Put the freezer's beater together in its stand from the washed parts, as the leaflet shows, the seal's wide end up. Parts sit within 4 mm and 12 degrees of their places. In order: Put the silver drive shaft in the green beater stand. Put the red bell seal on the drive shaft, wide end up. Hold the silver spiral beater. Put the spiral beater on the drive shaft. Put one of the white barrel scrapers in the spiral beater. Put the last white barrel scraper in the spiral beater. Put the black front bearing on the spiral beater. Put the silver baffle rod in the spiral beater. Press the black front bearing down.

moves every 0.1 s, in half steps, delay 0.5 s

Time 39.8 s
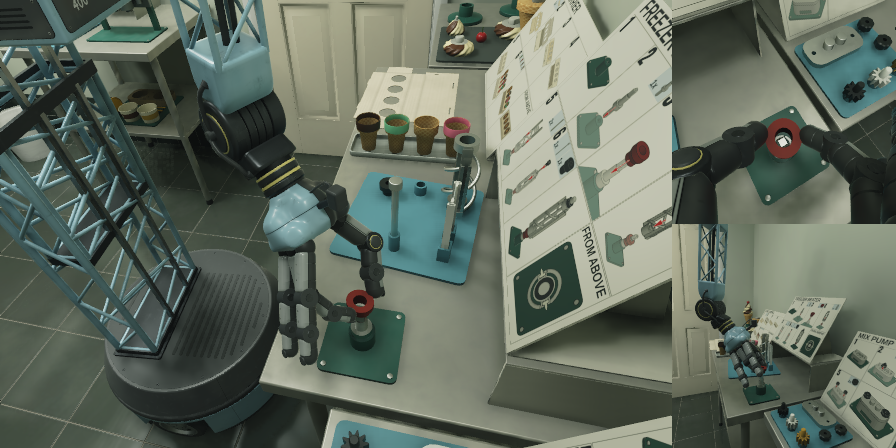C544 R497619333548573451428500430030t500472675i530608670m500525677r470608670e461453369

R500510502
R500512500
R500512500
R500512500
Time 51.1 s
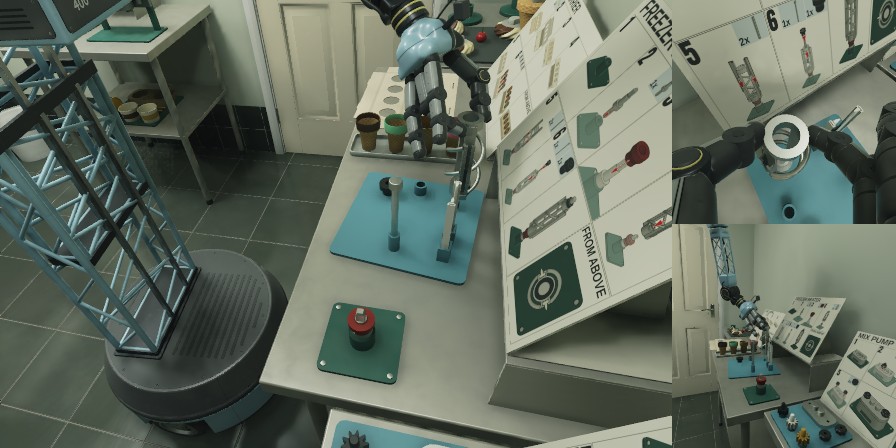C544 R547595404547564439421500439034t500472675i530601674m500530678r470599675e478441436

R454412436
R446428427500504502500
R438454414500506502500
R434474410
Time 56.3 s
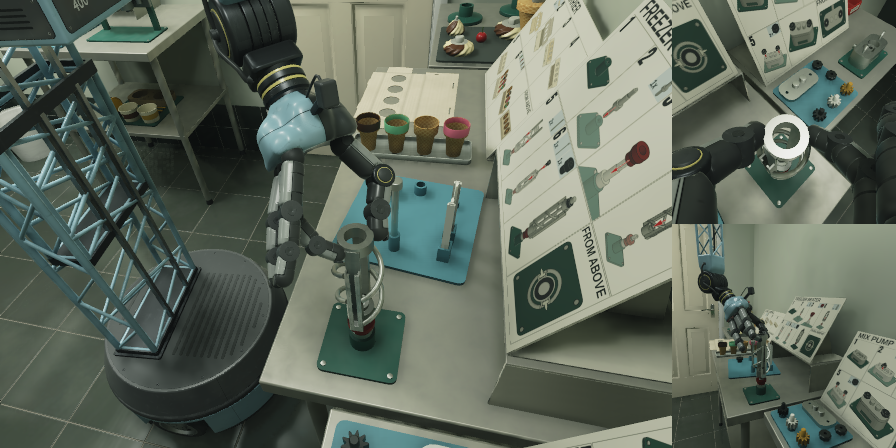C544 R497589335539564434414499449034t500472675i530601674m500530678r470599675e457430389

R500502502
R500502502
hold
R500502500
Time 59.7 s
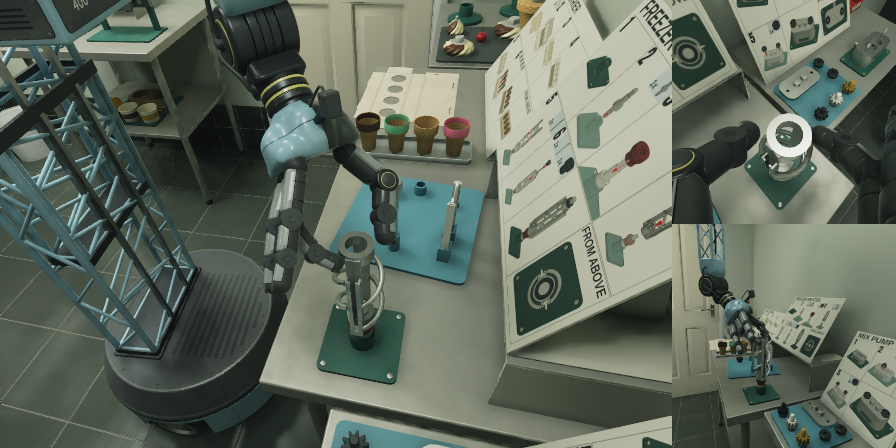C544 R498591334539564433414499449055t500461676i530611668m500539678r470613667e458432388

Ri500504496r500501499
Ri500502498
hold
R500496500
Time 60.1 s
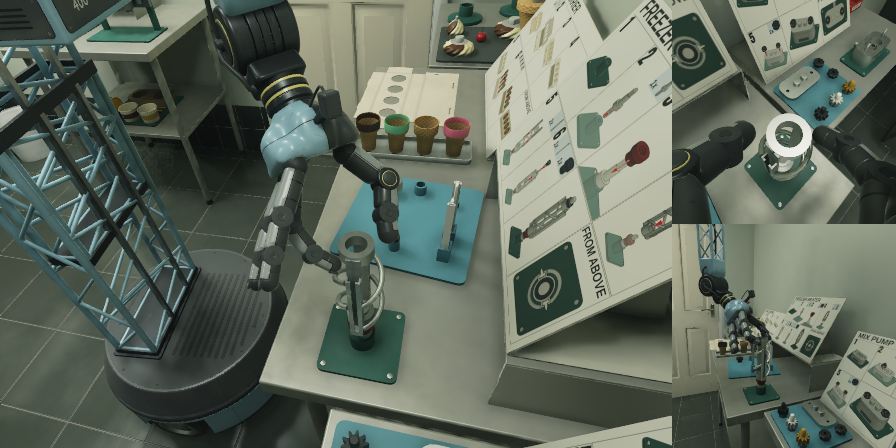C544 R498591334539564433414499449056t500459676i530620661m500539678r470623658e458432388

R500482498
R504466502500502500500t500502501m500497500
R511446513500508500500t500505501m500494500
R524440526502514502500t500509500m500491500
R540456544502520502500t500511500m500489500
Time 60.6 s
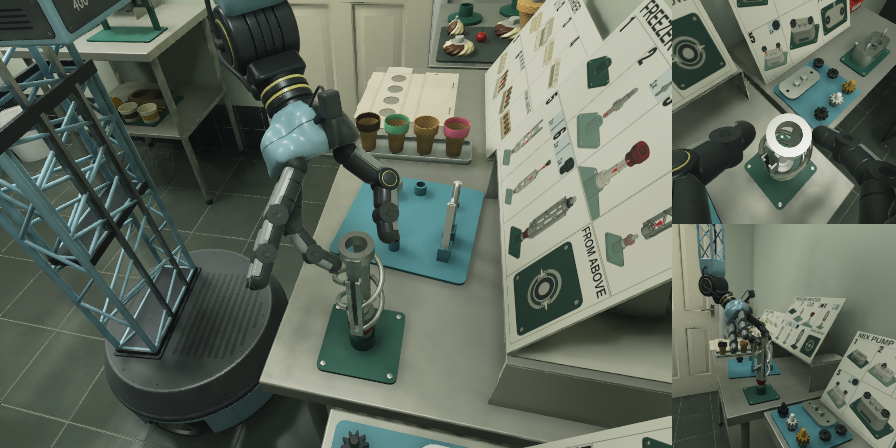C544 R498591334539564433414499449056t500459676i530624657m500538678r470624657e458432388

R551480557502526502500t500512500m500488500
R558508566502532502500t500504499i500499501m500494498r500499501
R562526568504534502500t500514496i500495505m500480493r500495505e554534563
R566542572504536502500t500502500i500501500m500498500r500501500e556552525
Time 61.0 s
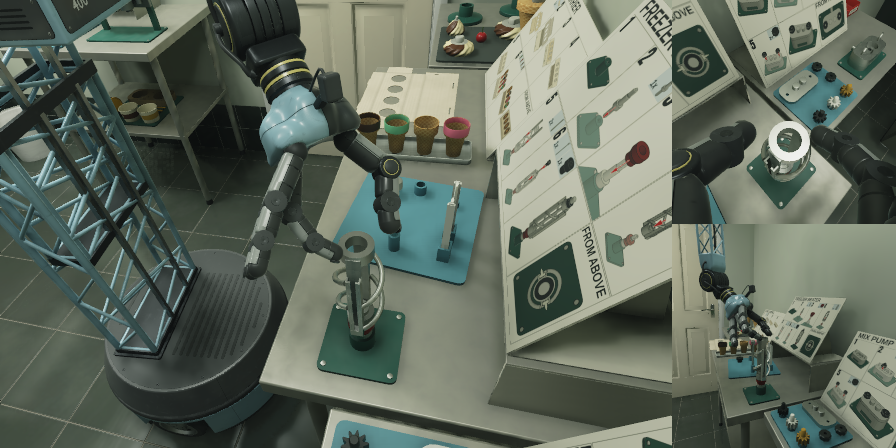C544 R499584336536564432412499452049t500462676i530624657m500535678r470624657e455424395

R569552577504538500500t500504499i500500499m500497500r500500499e559568511
R573560585504540500500t500511497i500498501m500487496r500498501e567580516
R578562590506540501500t500499501i500503497m500504502r500502498
R578558590506542501500i500505496
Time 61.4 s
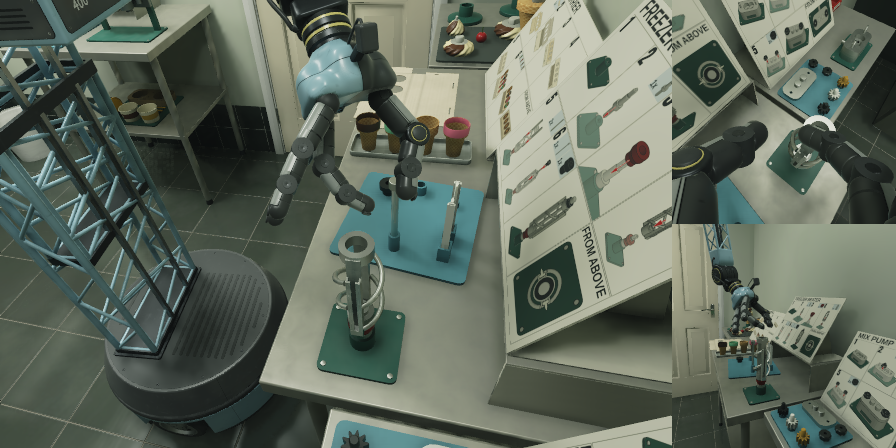C544 R509581347523566428405499469027t500473676i530624657m500523677r470624657e462426410

R577556585506542501500i500505496r500508493
R571548579504540498500t500497501i500504496r500505496
R562538572504534498500
R547526555502526498500
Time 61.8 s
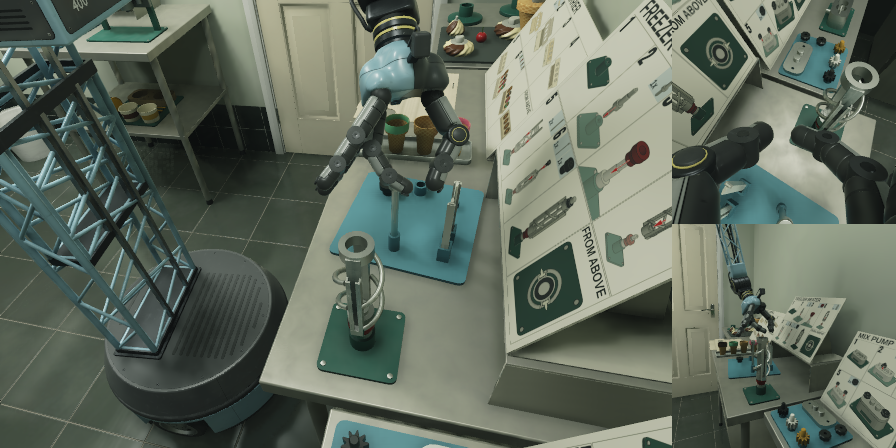C544 R520590360506568427400500492012t500479674i530620661m500514675r470620661e472436412

R533518535502518498500i500504496
R520510520502510498500
R509504509
hold
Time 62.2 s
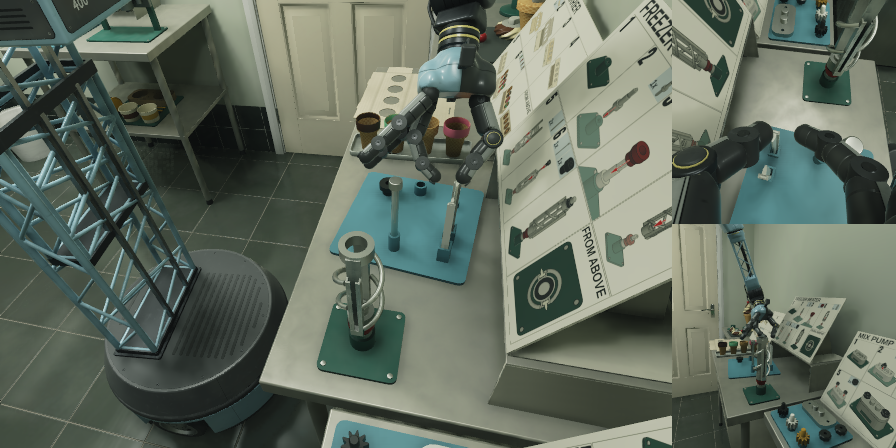C544 R537602380483571431403500524021t500477676i530623659m500521678r470624657e486459417

hold
hold
hold
R497508490500504500500
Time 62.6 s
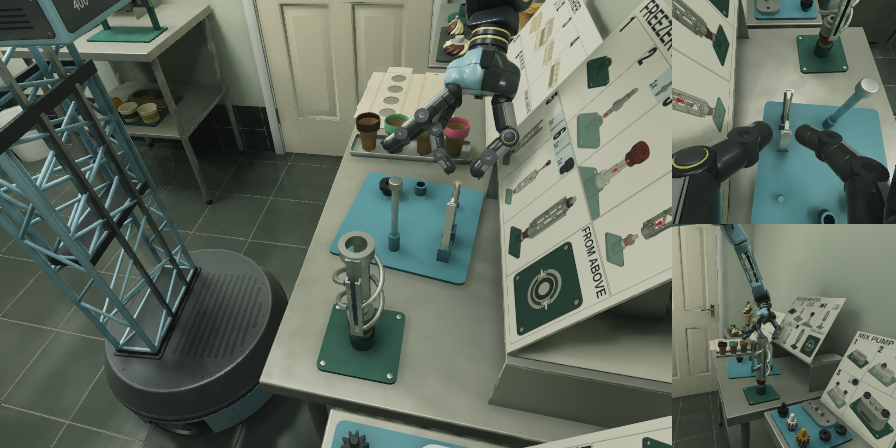C544 R543605387475572435407500535021t500477676i530622660m500521678r470625657e489465418

R492516481500508498500
R490526477
R490528479502504500500
R492526483502502500500
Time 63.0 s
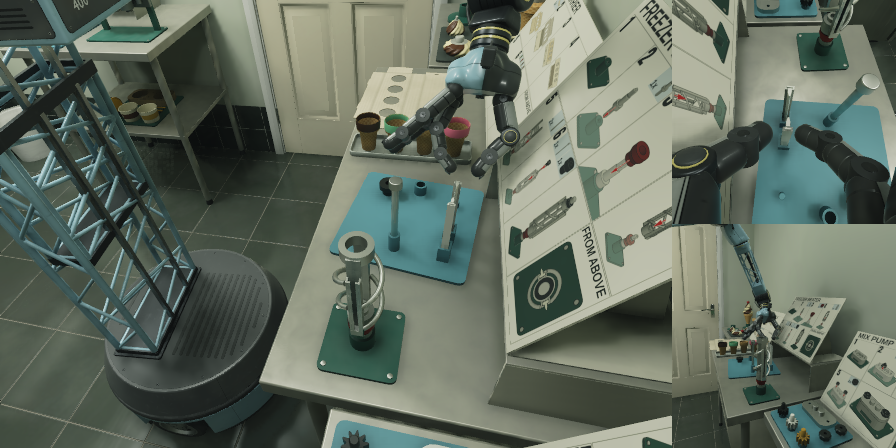C544 R543605387475572435406500535021t500477676i530622660m500521678r470625657e489465418

R493520483
R495512489
hold
hold
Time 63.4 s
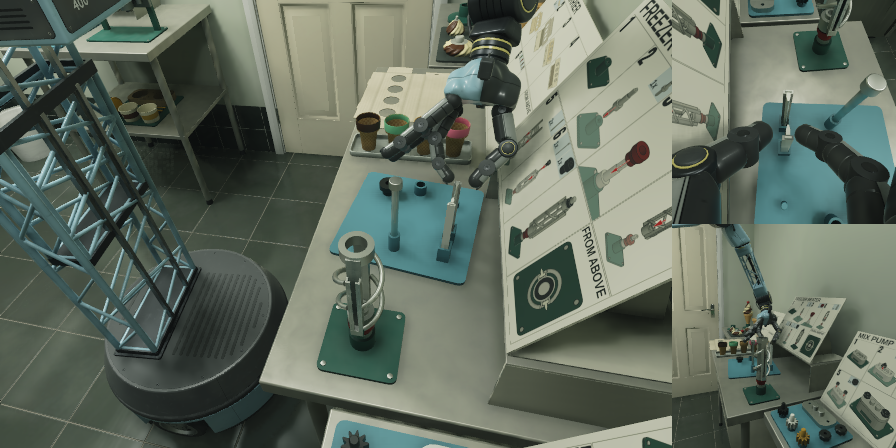C544 R542609384473572436408501539021t500477676i530622660m500521678r470625657e489468416

hold
hold
R498500502t500501500i500503497m500498500
Rt500504500m500495500
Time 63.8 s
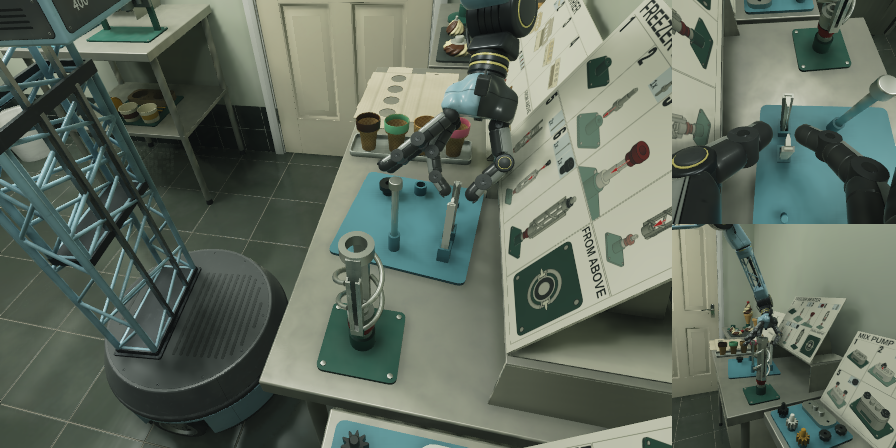C544 R540613381473573437408500540021t500477676i530622660m500521678r470625657e490470414

Rm500495500
Rt500504500m500495500
Rt500504500m500495500
Rt500504500m500495500
Rt500504500m500494500
Rt500504501m500494500
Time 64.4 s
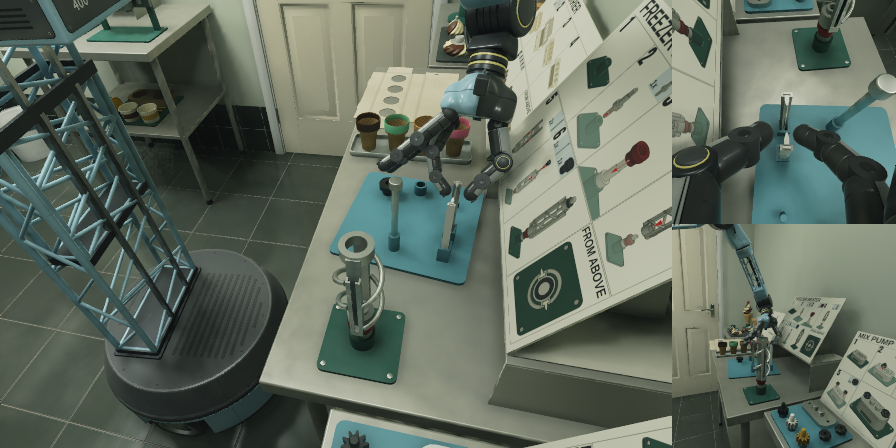C544 R540613381473573437408500540017t500478676i530621660m500518678r470625657e489470414

Rt500504500
Rt500505500m500497500
Rt500504498i500503497m500493497r500499501
Rt500511495i500500499m500481490r500495504
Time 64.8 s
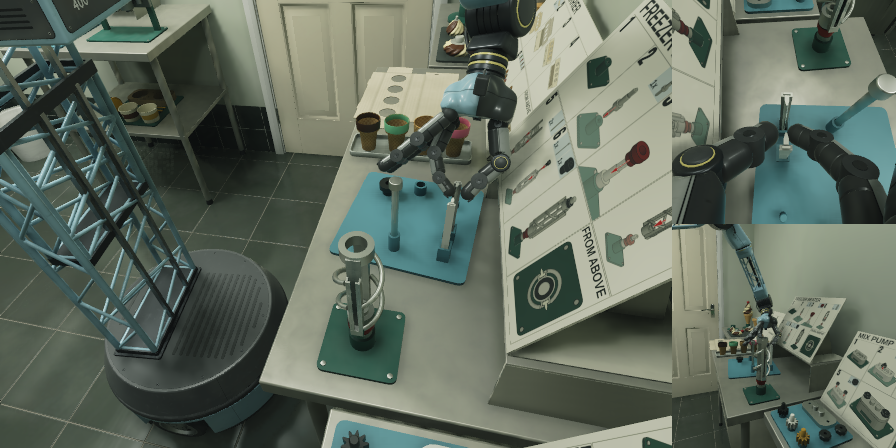C544 R540613381473573437408500540005t500483676i530621660m500512678r470625657e489470414

Rt500517491i500496503m500470483r500493506
Rt500520490i500494505m500468481r500493506
R500498498i500495504m500468481r500492506
R495490489t500520490i500496503r500492506
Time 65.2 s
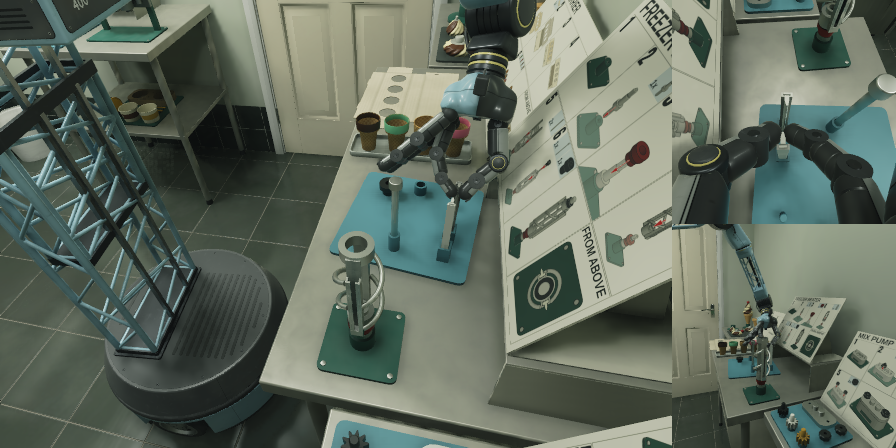C544 R540613381473573437408500540000t500486676i530621660m500509679r470625657e489470414

R492478481i500496502m500467480r500492506
R492460483t500521489i500497502m500466479r500492505
R497446492i500498501r500492505
R500448500t500522489i500495503m500465478r500494504
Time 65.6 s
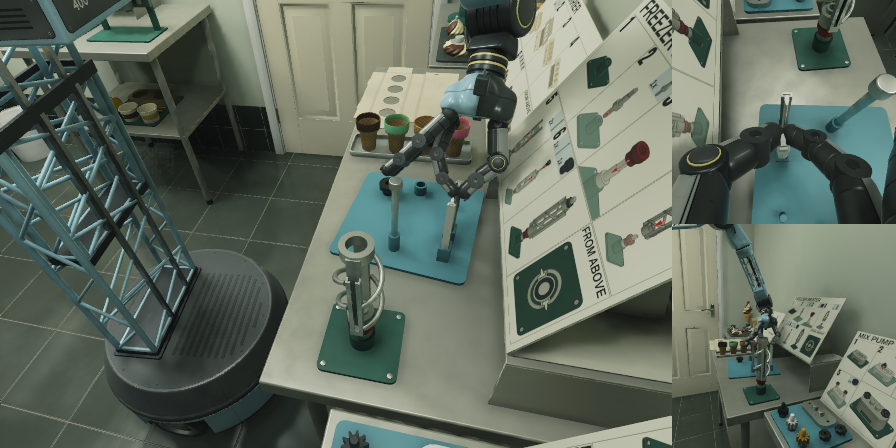C544 R540613381473573437408500540000t500488675i530613667m500507677r470618663e489470414

R500462500t500524487i500496503m500462475r500494504
R500482498t500525486i500495503m500460473r500496502
R500494498i500498501r500499500
Ri500501499r500500499
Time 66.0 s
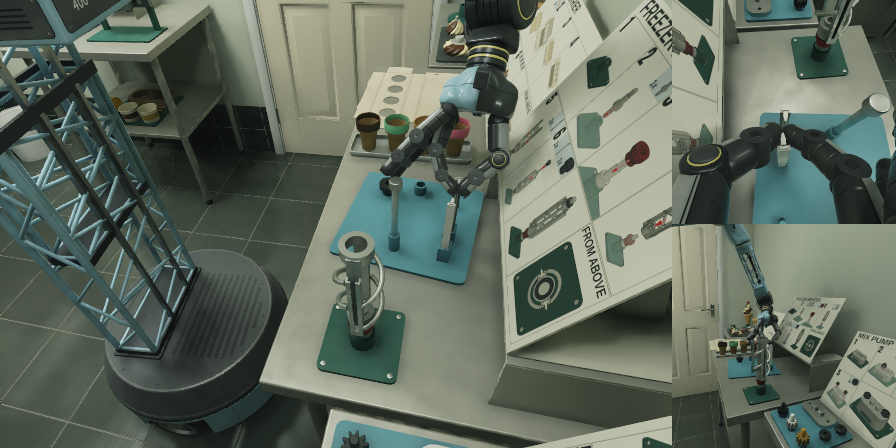C544 R539606378473573437408500539000t500488675i530609670m500506677r470606671e487464413

Ri500500499r500498501
Ri500498501r500496502
R500490500i500496502r500495502
R500472500i500495503r500497501
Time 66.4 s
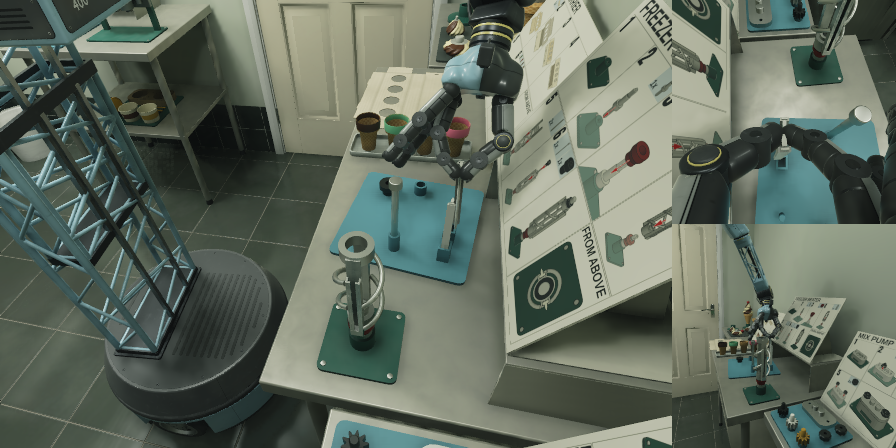C544 R539601378473573437408500540000t500489674i530603673m500506677r470601674e485460412

R498446498i500496502r500497501
R496422496
R495398493
R493382491
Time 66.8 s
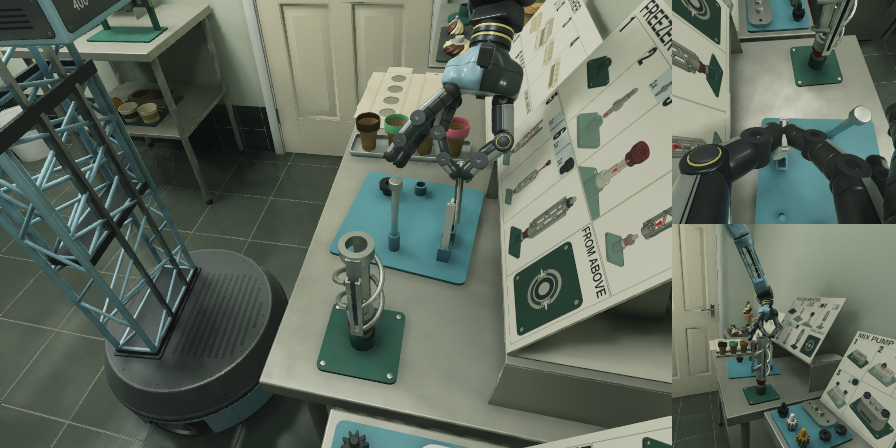C544 R539601378473573437408500540000t500489674i530602673m500506677r470599675e485460412

R487376485i500499500
R484374476500500502500
R477378468
R471380461i500498501
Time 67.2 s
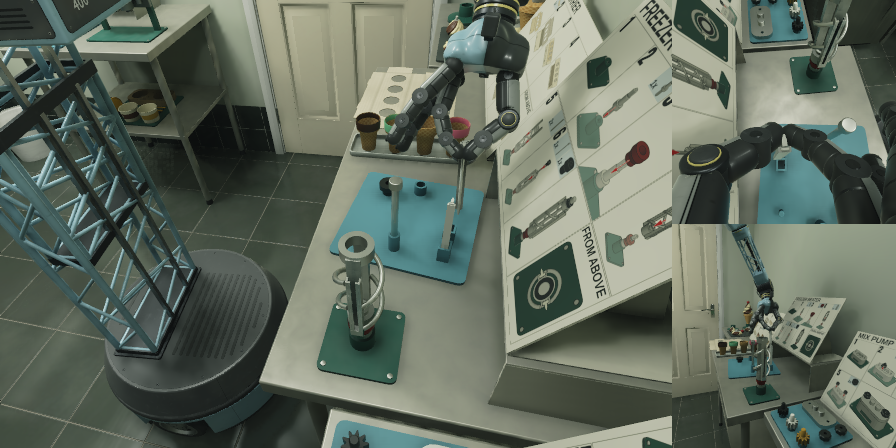C544 R538586378473573437408501539000t500489674i530598675m500506677r470595676e480449412

R461390448502500502500
R450404435
R437428418502500504500
R430452407
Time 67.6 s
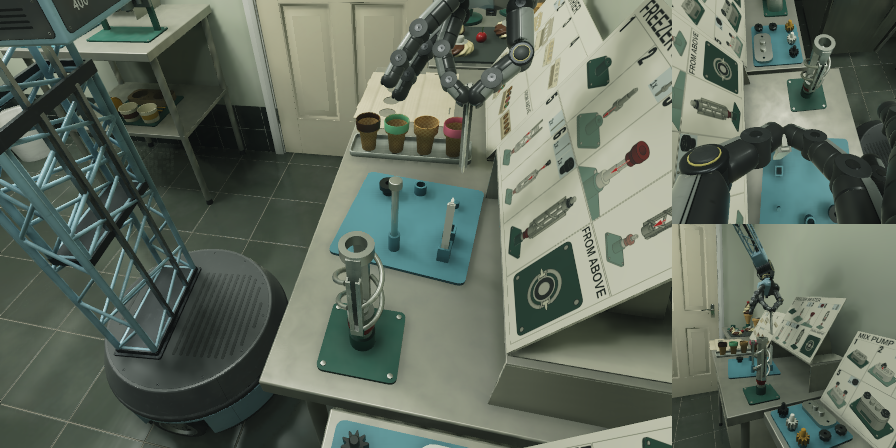C544 R536564374474573437408500539000t500489674i530597676m500506677r470595676e471436411

R425476401502498504500
R423496399
R421514400502498502500
R423530403
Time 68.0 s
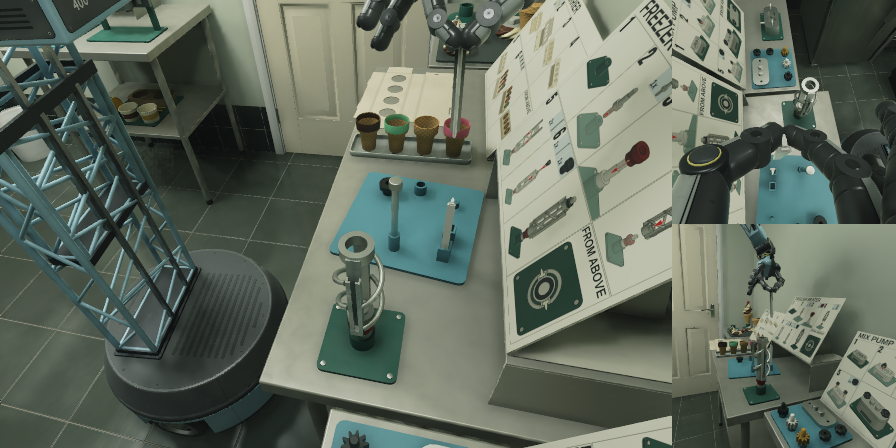C544 R527543363473573438408499538000t500489674i530595676m500506677r470595676e457421408

R428550409502498502500
R437570420
R452582437502498502500
R469586461
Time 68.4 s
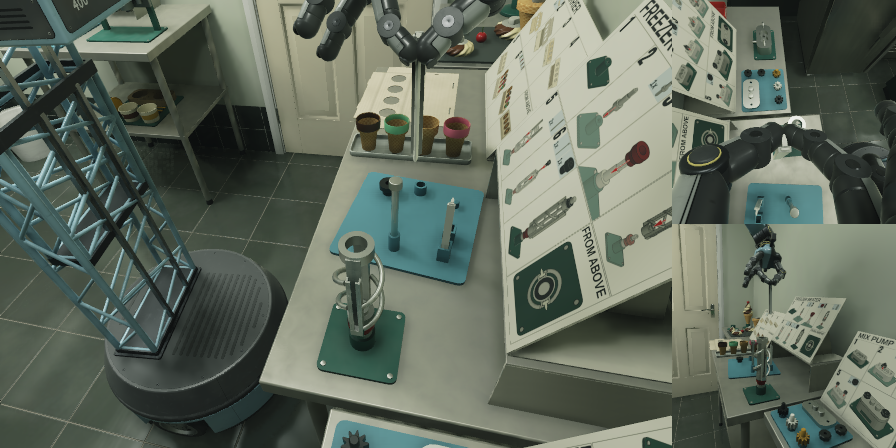C544 R510539341473574438407497537000t500489674i530595677m500506677r470595676e443412400

R484576480
R495556493
R498532498
hold
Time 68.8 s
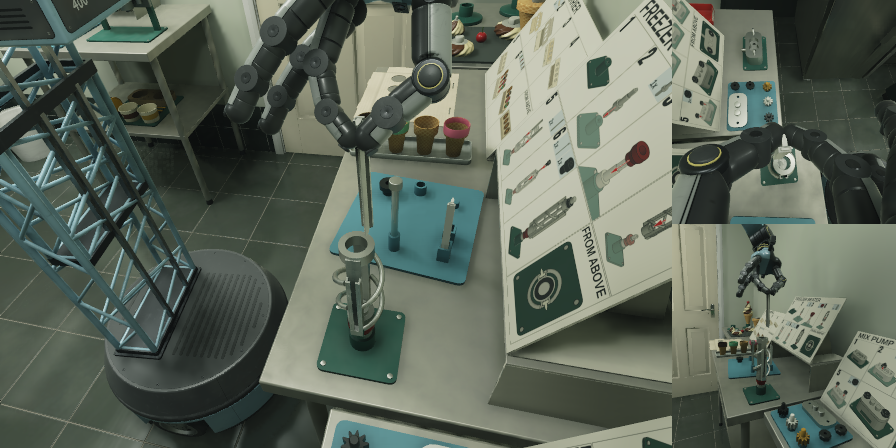C544 R497552324472574439407495536000t500489674i530595677m500506677r470595676e442415391

hold
hold
hold
R501502506
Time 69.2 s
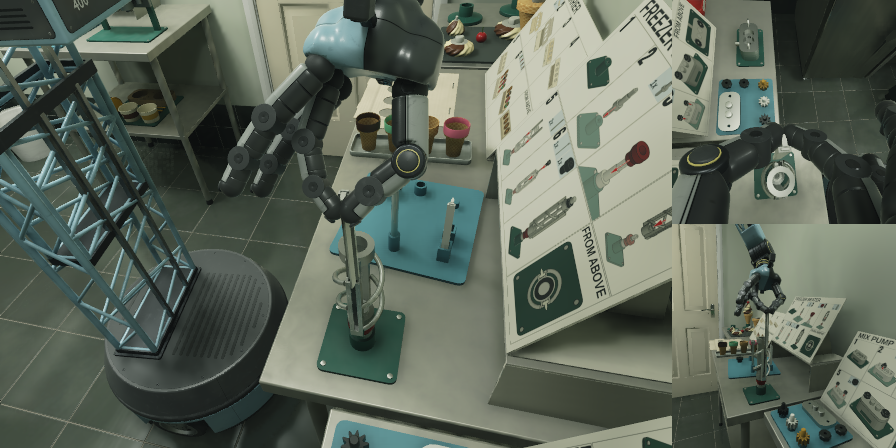C544 R495564321472574439407494536000t500489674i530595677m500506677r470595676e447421388

R501502510500500502500
R503502514
R503502512498500504500
hold
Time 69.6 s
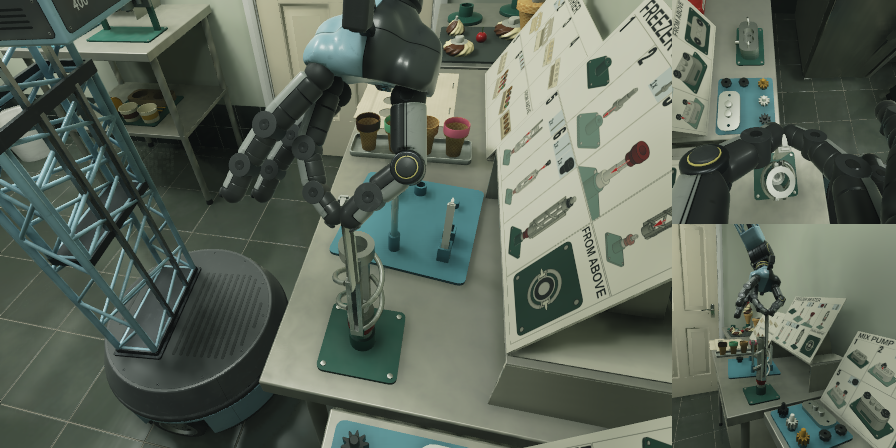C544 R495565321472574439407495536000t500489674i530595677m500506677r470595676e448422388

hold
hold
hold
R500500502
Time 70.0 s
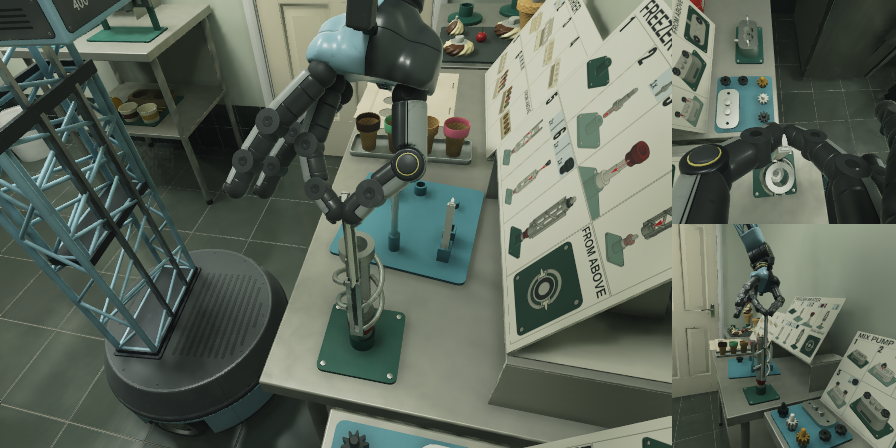C544 R495565324471573438407494536000t500489674i530595677m500506677r470595676e449422389

R500502504
R500504504
R500506502
R500506500
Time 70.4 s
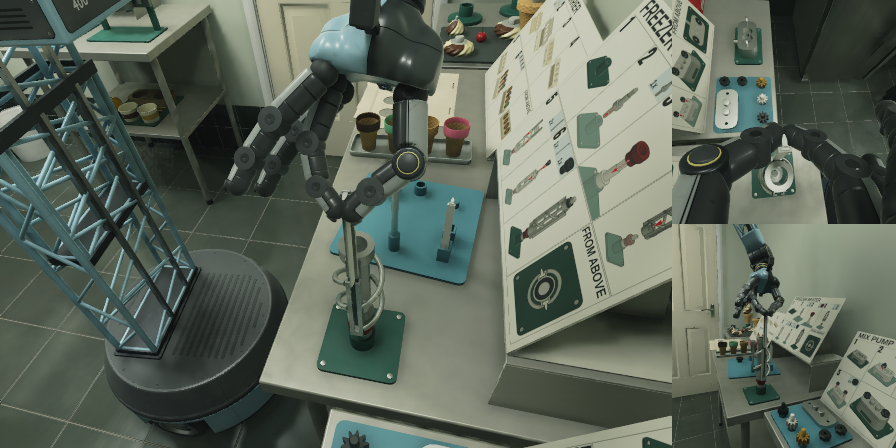C544 R495565324471573438407493536000t500489674i530595677m500506677r470595676e449422389

R500504500
R500504500
R500506500
R500508500
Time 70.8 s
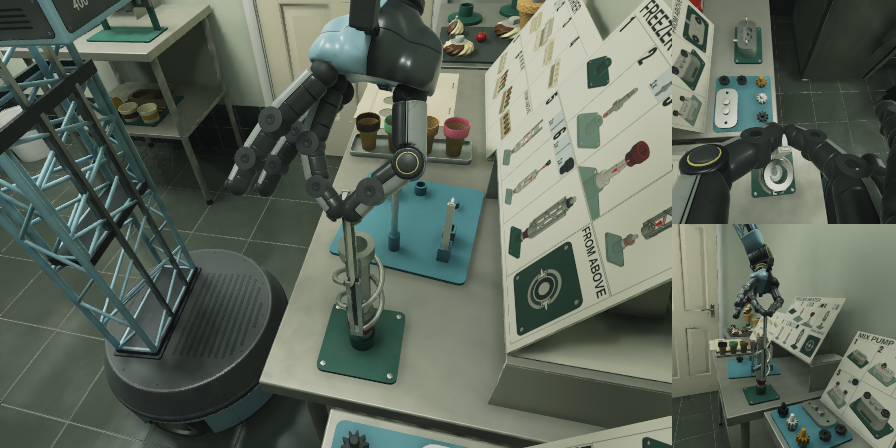C544 R495566324471573438407493536000t500489674i530595677m500506677r470595676e449422389

R500508500
R500506500
R500504500
hold
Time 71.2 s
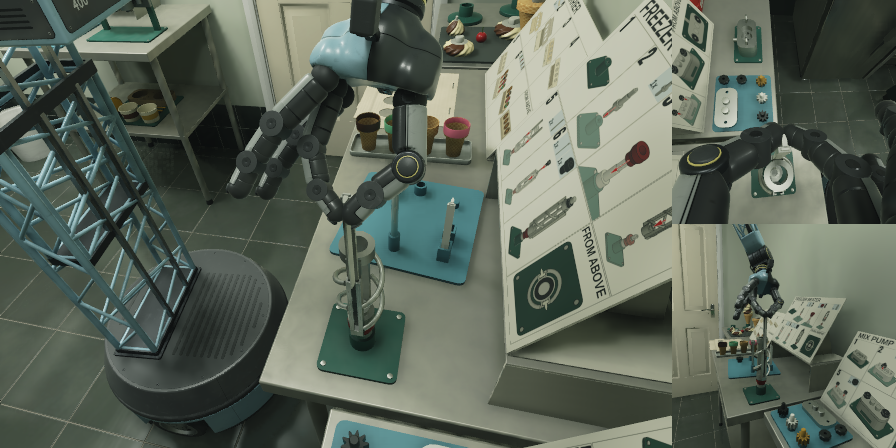C544 R495567324471573438407493536000t500489674i530595677m500506677r470595676e450423389

hold
hold
R500514500
R500532500500498500500
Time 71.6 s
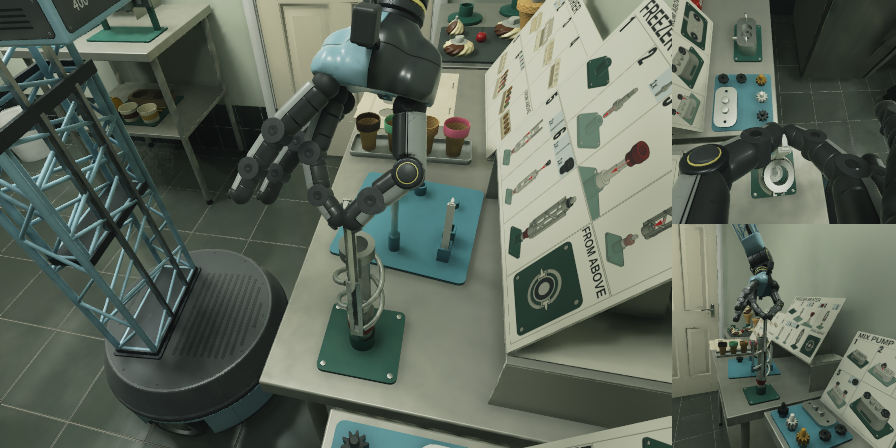C544 R495568324471573438407493536000t500489674i530595677m500506677r470595676e451424388

R500552500
R500562500
R500566500502498498500
R500566500
R500558500
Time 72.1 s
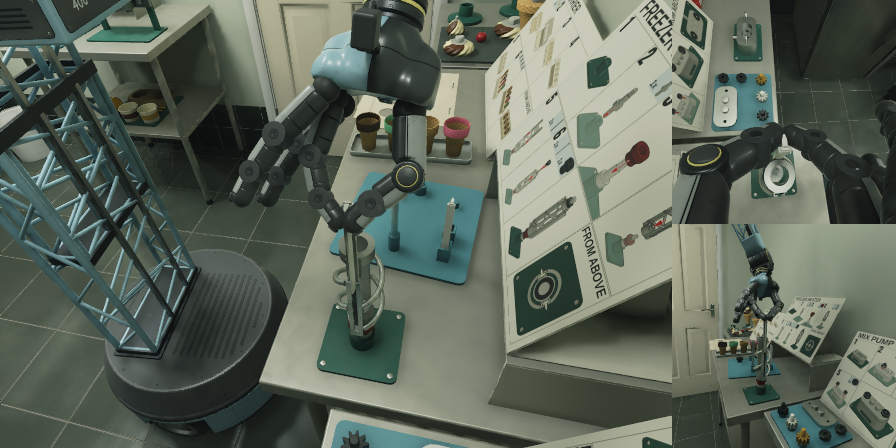C544 R495571324471573438407493535000t500489674i530595677m500506677r470595676e452426388

R500550500500498500500
R500538502
R500528500
R500516500
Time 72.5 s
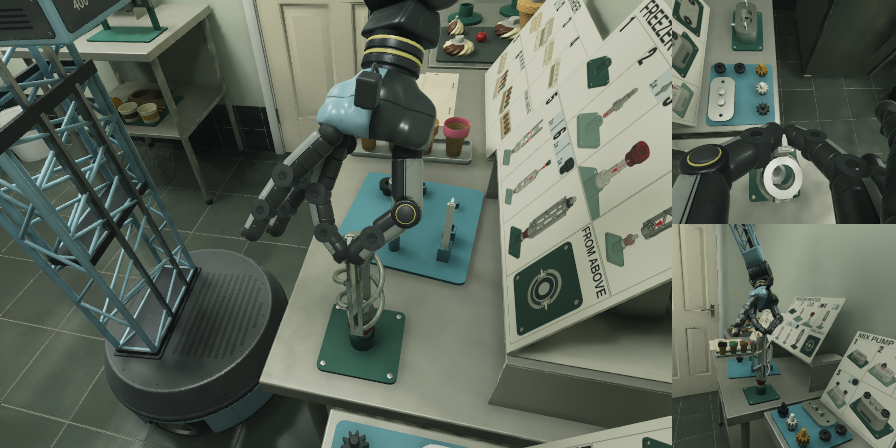C544 R495583324472573438406493535000t500489674i530595677m500506677r470595676e457432386

hold
hold
Rt500524487m500459472
hold
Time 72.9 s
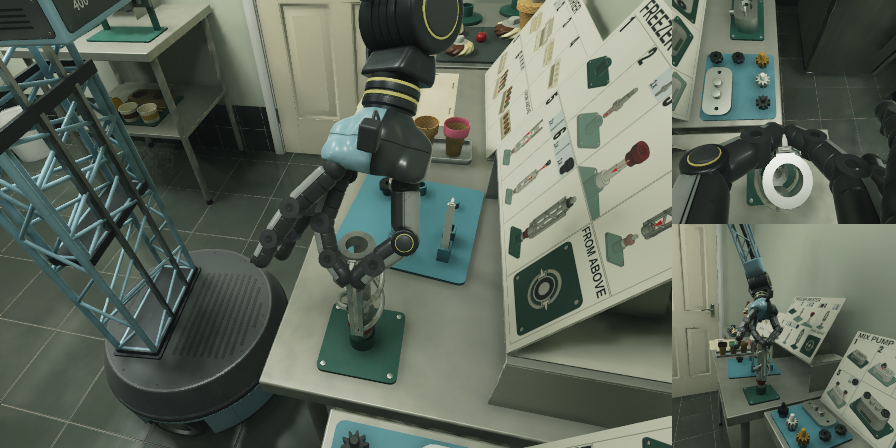C544 R495592324472573438406493534000t500489674i530595677m500506677r470595676e462439384

Rt500512494m500478488
Rt500501500m500499500
Rt500499500m500501500
hold
Rt500500499
Rt500499499m500500499
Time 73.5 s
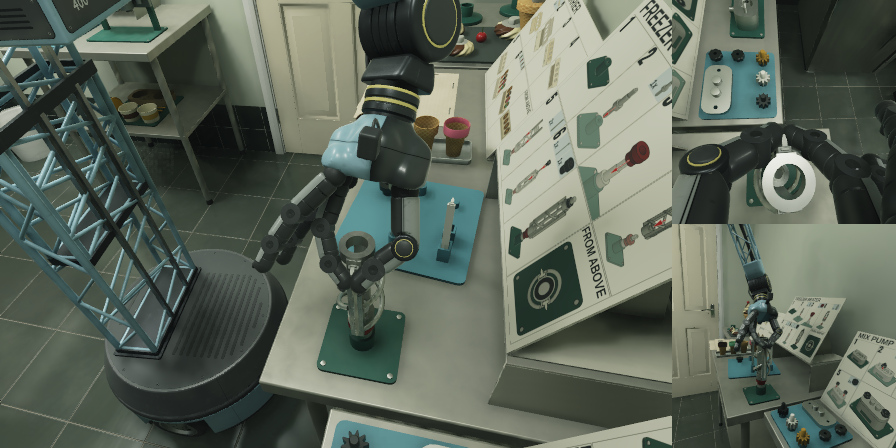C544 R495594324472573438406493534000t500488675i530595677m500507677r470595676e463441384

Rt500495499i500502499m500504499r500502499
Rt500491500i500515491m500510499r500515492
Rt500491501i500519489m500509500r500520489
Rt500496501i500520488m500506501r500519488
Rt500500501i500516489m500502501r500515489
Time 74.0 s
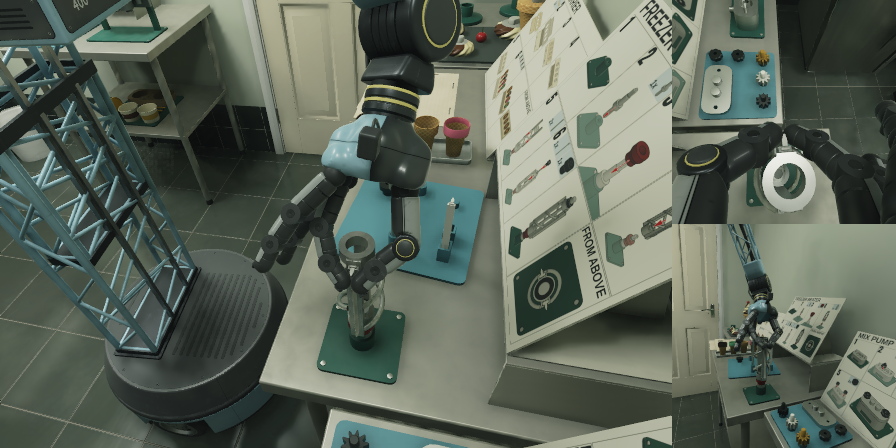C544 R495594324472573438406493534000t500486675i530595677m500509678r470595676e463441384

Ri500510492r500510492
Ri500506495r500507494
hold
Ri500504496
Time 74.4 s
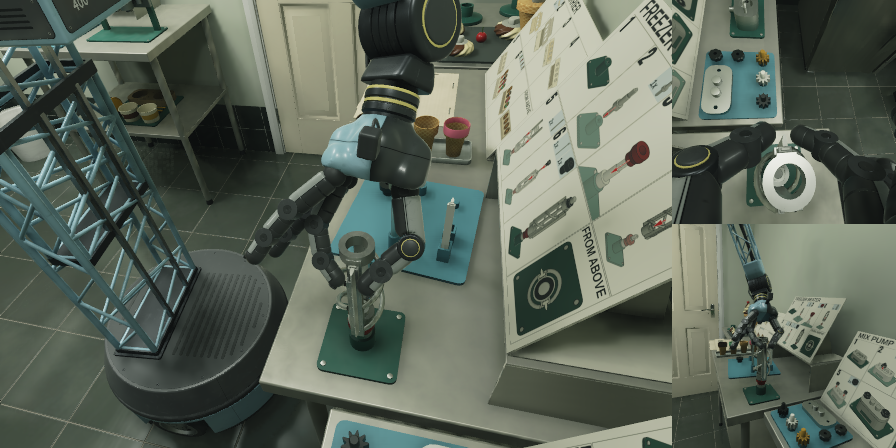C544 R495594324472573438406493534016t500478675i530613666m500518677r470613666e463441384

R500496500i500502498
R500482502i500502498
R502464504t500498500i500504497m500502500
R509444513498502500500t500497500m500503500
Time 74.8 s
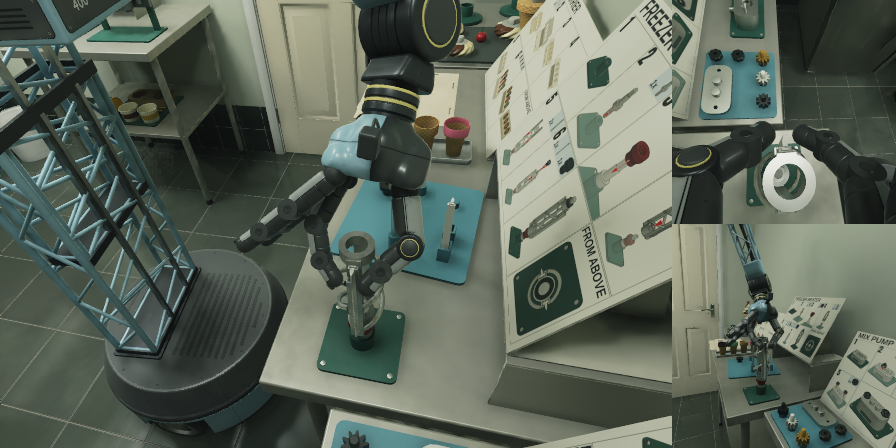C544 R495594324472573438406493534016t500479676i530623659m500519678r470624658e463441384

R518436524i500502498
R538446546496504500500
R552470563494506499500
R567502580492508501500
R572528589490510501500
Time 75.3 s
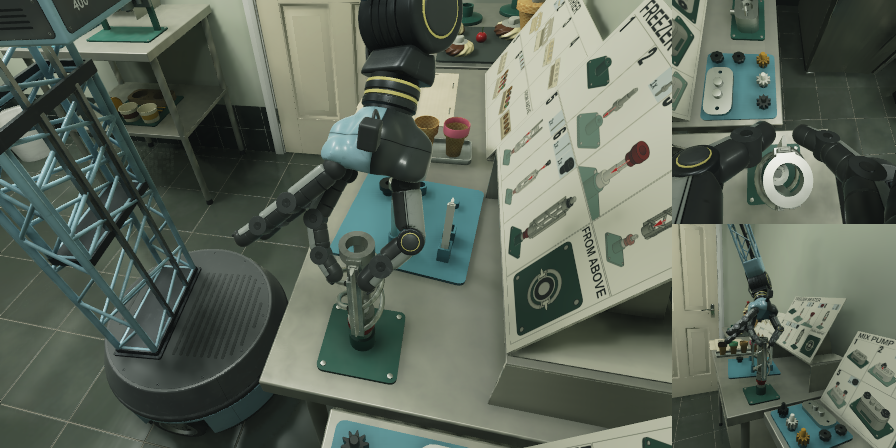C544 R496590324473573438406493533016t500479676i530623659m500519678r470624657e461438384

R574546593490510501500
R574552591490510501500
R574554589492508501500
R572554589492508501500
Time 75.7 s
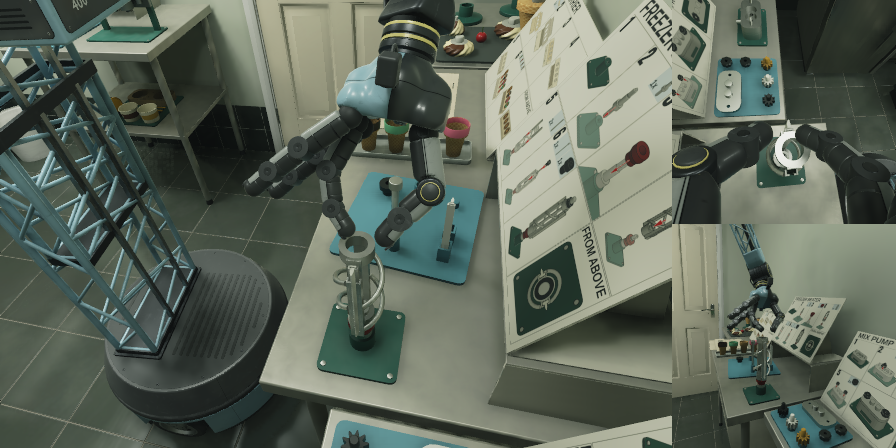C544 R504580334471572436407495537021t500477676i530625657m500521678r470624657e463435393

R572552591492508501500
R570550589492508501500
R563544580492506499500
R552538565494504499500
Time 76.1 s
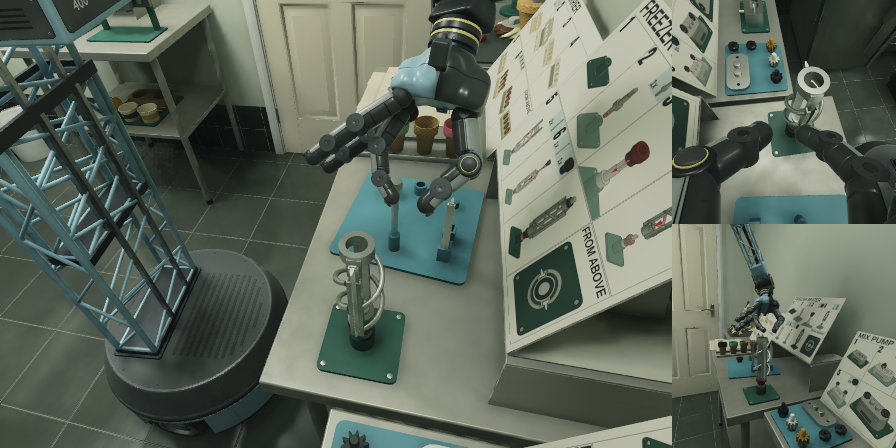C544 R517587351466568435410497543022t500477676i530625657m500522678r470624657e474445400

R538526546494504499500
R525518530
R513508515
hold
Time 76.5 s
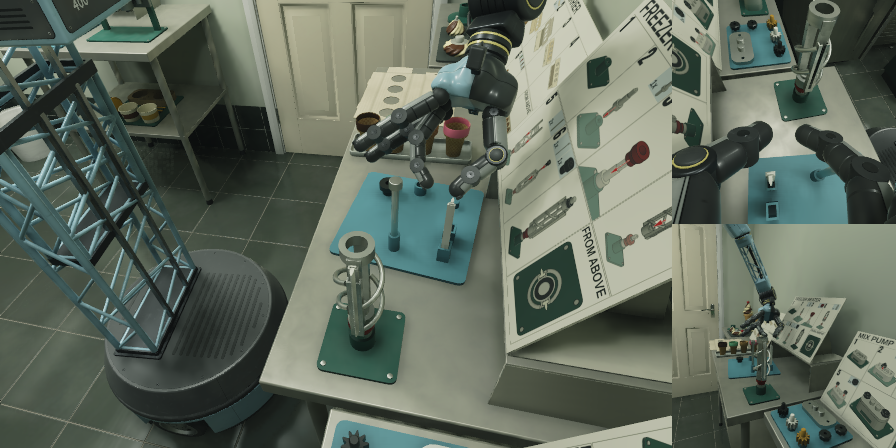C544 R533599371461563433413498549022t500477676i530625657m500522678r470624657e488467413

hold
hold
hold
R497514492500502500500
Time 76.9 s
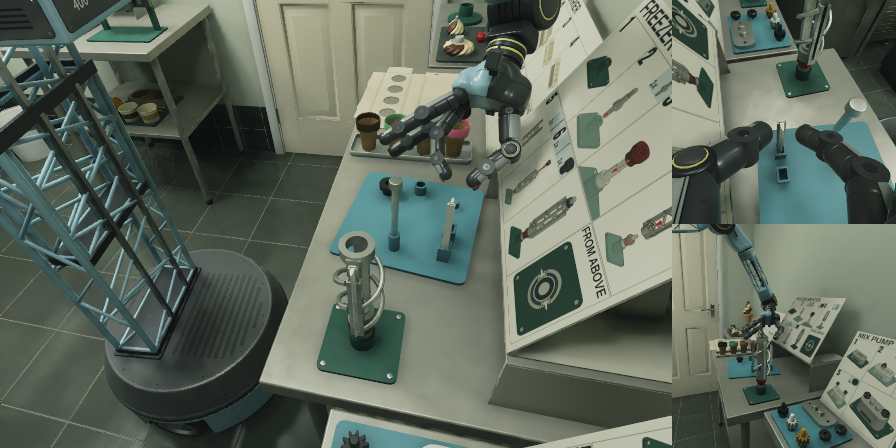C544 R540604380459561432414500552022t500477676i530625657m500522678r470624657e492475419

R493528483
R490536479
R490534479500502500500
R488530483
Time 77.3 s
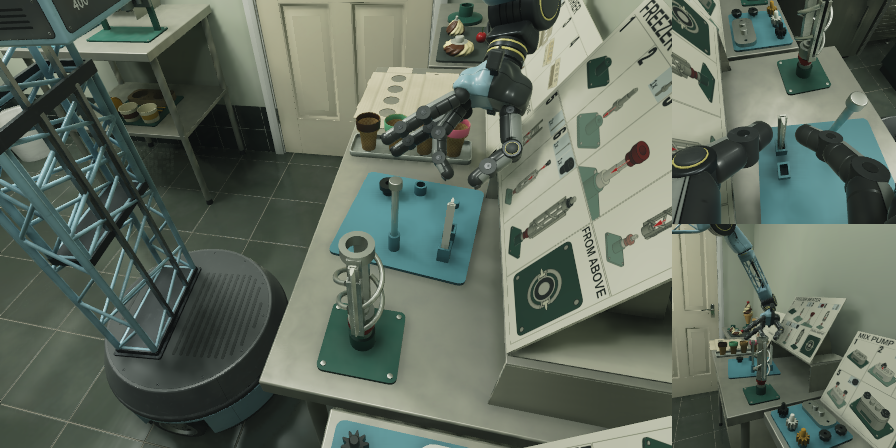C544 R540604380459561432414500551022t500477676i530625657m500522678r470624657e492475419

R491524485
R495514493
R496506498
hold
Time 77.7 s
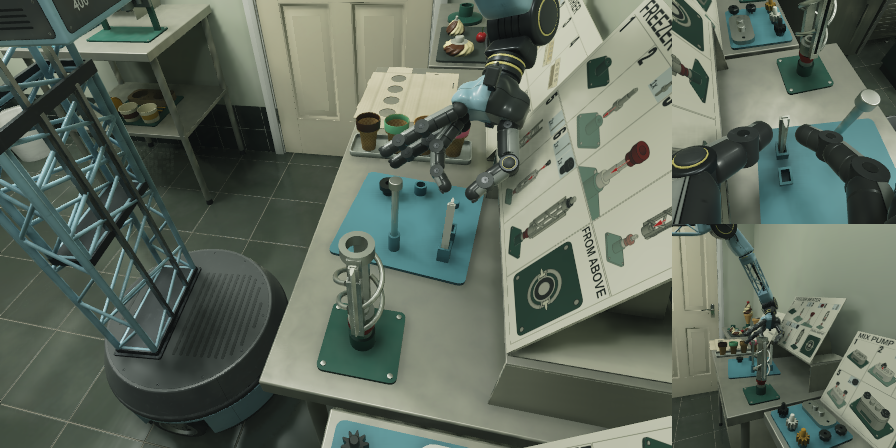C544 R539609377459561433415500552022t500477676i530625657m500522678r470624657e492478417

hold
hold
Rt500503500m500497500
Rt500504500m500495500
